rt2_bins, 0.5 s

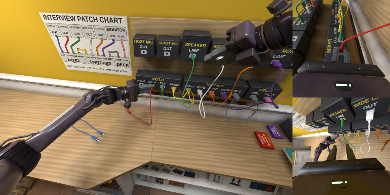R 488 -225 463, 57 42 -71, -2 -86 -52, 30. L 639 -44 236, 34 -94 -7, 2 8 -100, 12. Base. Head -2 44. Camera 138 -5 654, 72 -3 -70, -4 -100 0

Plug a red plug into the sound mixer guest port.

0 128 128 128 128 128 128 186 128 128 128 128 128 128 192 128 128 128 128 128
